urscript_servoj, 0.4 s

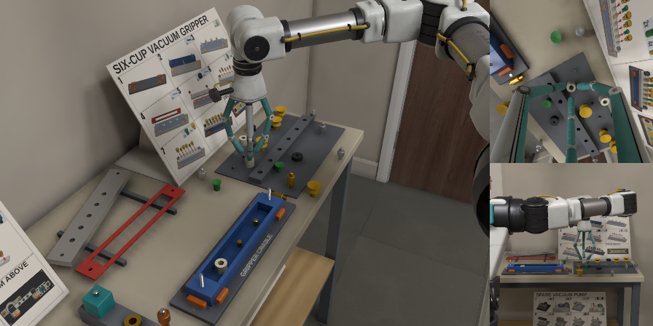R joints 107 67 -104 106 92 -85 97, 577 -407 41, 0 0 -100, 52 -85 0, 27, tips 0 -20 199, 17 10 200, -17 10 200. Torso joints 259. Base. Camera 149 383 659, 39 -71 -59, -88 -47 -2
servoj([1.8671, 1.1673, -1.8070, 1.8464, 1.6089, -1.4818, 1.6902])
rq_move(216)
set_thumb([0.000, -0.020, 0.199])
set_index([0.017, 0.010, 0.200])
set_middle([-0.017, 0.010, 0.200])
set_torso([0.259])
set_base([0.000, 0.000, 0.0000])

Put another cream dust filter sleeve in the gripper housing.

servoj([1.8347, 1.1637, -1.8143, 1.8430, 1.5874, -1.4488, 1.6923])
rq_move(207)
set_thumb([0.000, -0.023, 0.199])
set_index([0.020, 0.012, 0.200])
set_middle([-0.020, 0.011, 0.200])
set_base([0.000, 0.000, 0.0002])
